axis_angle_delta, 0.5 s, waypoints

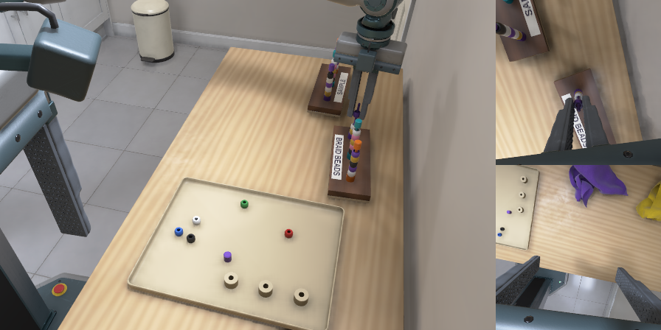R 479 -312 369, 0 0 -100, 0 -100 0, 128. L 761 363 99, 0 0 -100, 98 -21 0, 15. Base. Camera 669 -450 655, -13 72 -68, 98 18 0

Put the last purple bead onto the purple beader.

right rotation: 0.11 0.99 -0.07 0.1
left position: 0.0 0.0 -2.4; rotation: -0.71 0.71 -0.03 0.1; gripper: 2.9
base: 0.0 0.0 0.0
